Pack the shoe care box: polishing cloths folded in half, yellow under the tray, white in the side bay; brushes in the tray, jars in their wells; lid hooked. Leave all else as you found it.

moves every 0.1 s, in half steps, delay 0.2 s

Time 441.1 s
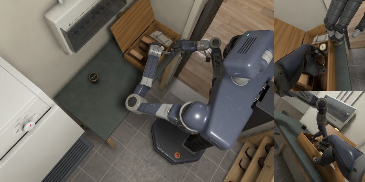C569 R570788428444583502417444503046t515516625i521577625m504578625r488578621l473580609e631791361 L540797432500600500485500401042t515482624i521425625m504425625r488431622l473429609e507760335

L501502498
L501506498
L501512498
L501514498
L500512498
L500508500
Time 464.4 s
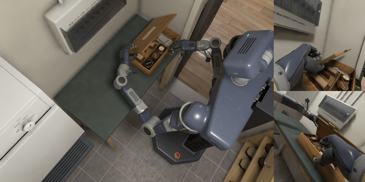C569 R570788428444583502417444503046t515516625i521577625m504578625r488578621l473580609e631791361 L506771423558544568543555428023t514473625i521436625m504435625r488435622l473432610e530788312

L523524484508502527500
L523524484508502527500t501496500
L521526487507502527500t502496500
L520530487507500529500
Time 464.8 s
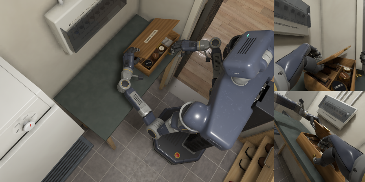C569 R570788428444583502417444503046t515516625i521577625m504578625r488578621l473580609e631791361 L511777420549551571528567432022t514472624i521436625m504435625r488435622l473432610e536791309

L520532489507500529500
L518532489507498527500
L517528492506498525500t502497499
L515526494505498521500
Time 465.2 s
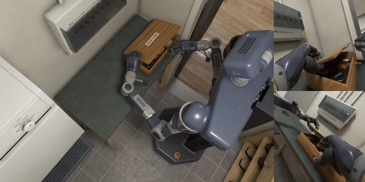C569 R570788428444583502417444503046t515516625i521577625m504578625r488578621l473580609e631791361 L514784417536557574511576436021t514471625i521436625m504435625r488435622l473432610e545794307

L511522495504498518500
L507518496503498514500
L505512497502500510500
L506508499t502497500
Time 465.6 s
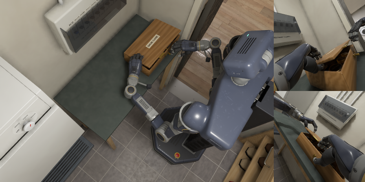C569 R570788428444583502417444503046t515516625i521577625m504578625r488578621l473580609e631791361 L516789416527558577502579439021t515471624i521436625m504435625r488435622l473432610e549795306

L504504499500500502500
hold
hold
L501500496t503496499
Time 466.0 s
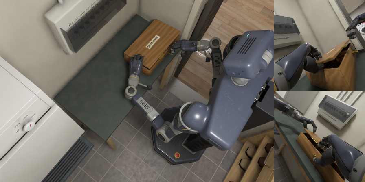C569 R570788428444583502417444503046t515516625i521577625m504578625r488578621l473580609e631791361 L516790416525558577500580440021t515472625i521436625m504435625r488435622l473432610e550795306

L498502490
L497504486
L494502485
L495502487t500498500
